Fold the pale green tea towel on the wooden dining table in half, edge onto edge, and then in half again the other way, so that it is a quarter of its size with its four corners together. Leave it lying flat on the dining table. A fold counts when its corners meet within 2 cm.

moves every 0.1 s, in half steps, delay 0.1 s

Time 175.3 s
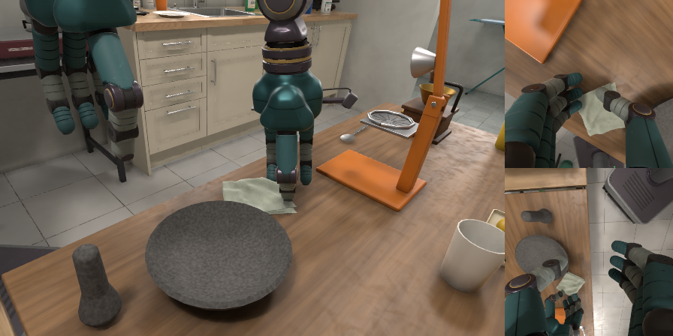C531 R447557365500600498433502574099t500435732i537562735m500562735r463562734e373404312 L525594394514599499487501401029t500531731i537474734m500473734r463471734e409478423

L496498503
hold
hold
L496498501500498498500t500501500i500499500
L496500501504498497500t500504500i500496500m500496500r500495500
Lt500509501i500490501m500490501r500491501
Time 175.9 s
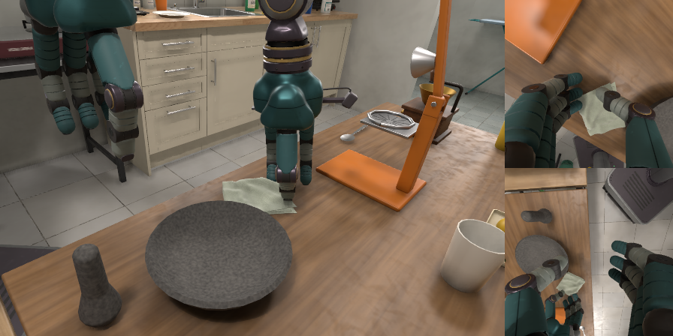C531 R447557365500600498433502574099t500435732i537562735m500562735r463562734e373404312 L525594394514599499487500401030t500531731i537474734m500473734r463471734e409478424

L496498501t500512500i500487500m500487500r500488500
L496498501t500511500m500490500r500489501
Lt500509500i500494500r500490501
L496498501t500507500r500492501
Lm500499500r500493501
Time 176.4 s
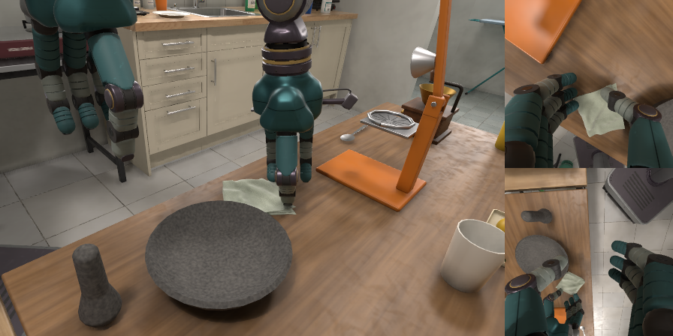C531 R447557365500600498433502574099t500435732i537562735m500562735r463562734e373404312 L525595394514599500487502401053t500542731i537461734m500461735r463463733e408478423

Lr500494501
L496498503t500498500i500501500m500502500r500499501
Lt500492499i500504499m500504499r500503500
Lt500485497i500507498m500507498r500507499
Lt500485496i500508498m500508498r500508499
Lt500491498i500505499m500505499
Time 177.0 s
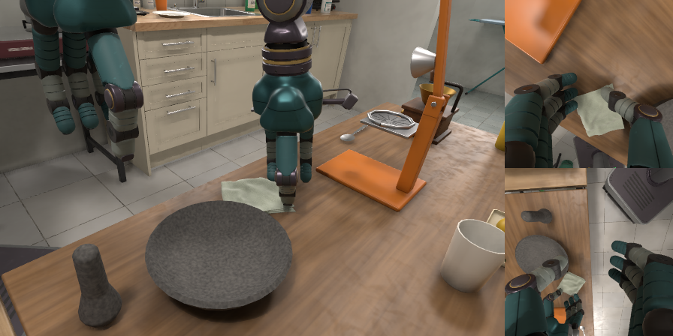C531 R447557365500600498433502574099t500435732i537562735m500562735r463562734e373404312 L525595394514599500487502401049t500540731i537463734m500463734r463461734e408478422

Lt500498500i500502500m500503500r500503500
Lt500502502i500501501m500501501r500501501
Lt500504502i500500501m500500501
Li500500501
Lt500502501
Lt500502501
R502498502500498500500 L496496501t500502501
R517498505506490499500 L496492501t500502501
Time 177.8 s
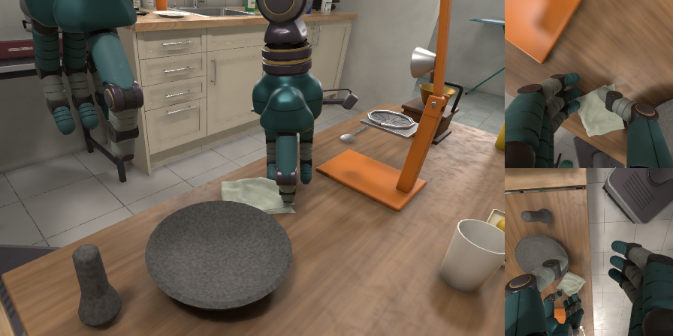C531 R447557365500600498433502574099t500435732i537562735m500562735r463562734e373404312 L525595394514599500487502401039t500535731i537467734m500468734r463466734e408478422

R536500511512484500500 L496486501m500499501
R557506513516482501500 L496474503
R574514521516482500500 L497470507498498500500t500501501i500497501m500497501r500499501
R585520523516484500500 L500474516490488502500t500507500i500492500m500492500r500493500
R589526527516484498500 L502480526485478504500i500492500r500493500
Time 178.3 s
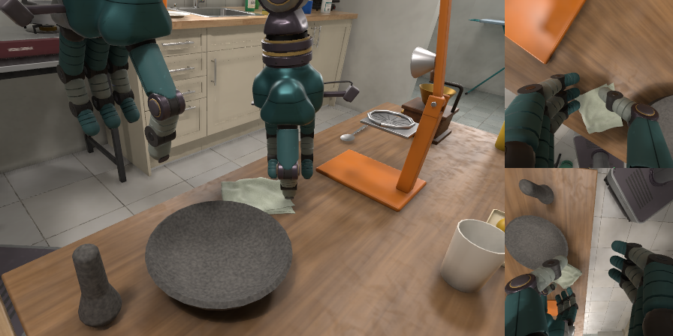C531 R459558368498600508423494564099t500435732i537562735m500562735r463562734e380414307 L525591394515599500488502401042t500537732i537467734m500466735r463466734e408474424

R591532526515484496500 L505482532483474505500r500495500
R591538524515484496500 L503482530482474503500
R589540525515484496500 L503482530482476503500t500501500
R585542523515484494500 L503480532480476503500
R578542522515484494500 L503482530480474503500
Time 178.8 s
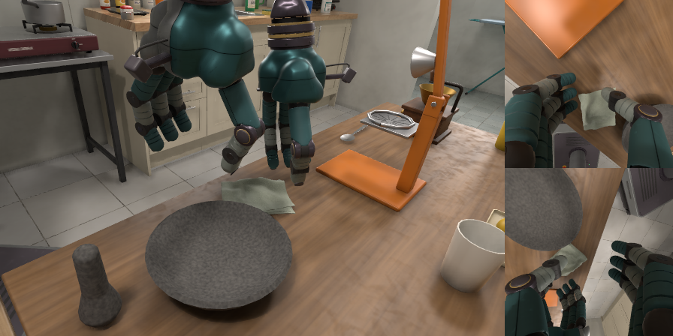C531 R481567375494598520415485550099t500435732i537562735m500562735r463562734e396440309 L527587400514598490509488401056t500544732i537459734m500459734r463459734e409471434

R568538518515484494500 L505480530482474503500
R549532513515486494500 L504482528482476503500e502520540
R531524507513488494500 L502484526484480502500e500518538
R512512502 L499488516492488501500e502520516
R500502500503500493500
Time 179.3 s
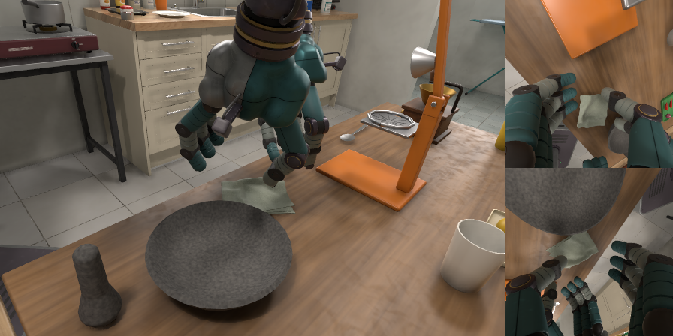C531 R499578380489594533407479531100t500435732i537562735m500562735r463562734e405465316 L530583408516596476534472410056t500544732i537459734m500459734r463459734e409467447

R498496498
hold
hold
R498498500 L496498501
L498498498
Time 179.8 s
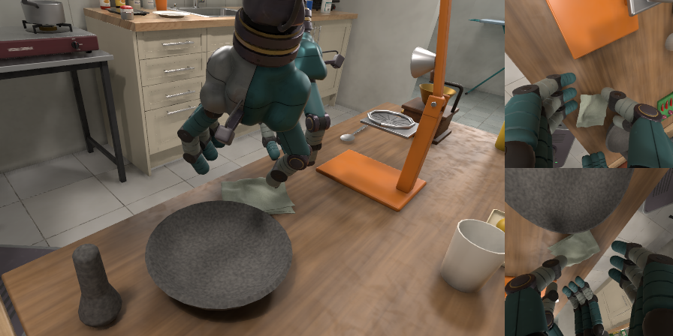C531 R500578380492594534407481530100t500435732i537562735m500562735r463562734e405464314 L530583408516596475535471411056t500544732i537459734m500459734r463459734e409467447

L498498498
L496498499
hold
hold
R499500506 L495502493493492497500
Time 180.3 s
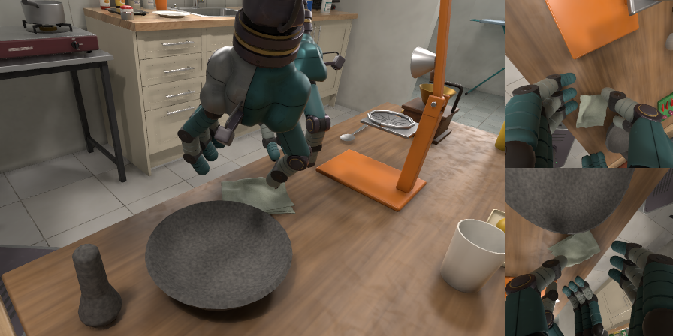C531 R500578380492594534407481531100t500435732i537562735m500562735r463562734e405464314 L530583408516596475535471411056t500544732i537459734m500459734r463459734e409468447

R502508514 L496512485489484496500
R506518523 L495516483489482496500
R509526529 L497514480491484497500
R511532533 L497518482494490499500
R511532529 L497522482
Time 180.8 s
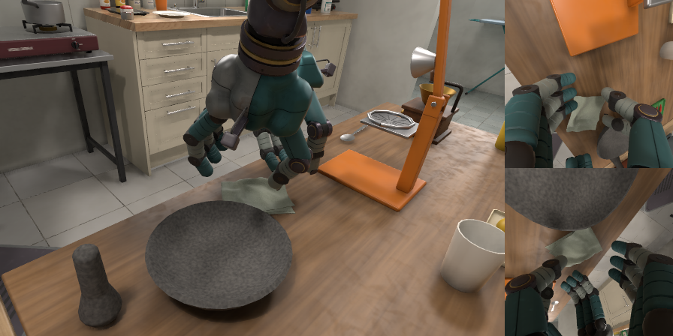C531 R501583384491593535407480530100t500435732i537562735m500562735r463562734e407469319 L530587404522593471545464418056t500544732i537459734m500459734r463459734e408464450

R507530521 L498518484
R506524513 L498512486
R501518506 L499504492
R498514502 L497504494
R498510500
